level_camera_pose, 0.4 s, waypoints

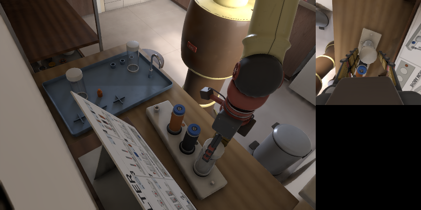R 206 525 288, 0 100 0, -65 0 -76, 66. Base. Camera 720, 6 77 64, 100 -8 0
R551631322500600500435500424066 B500500500

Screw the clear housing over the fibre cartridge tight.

R552631322500600500516500401066
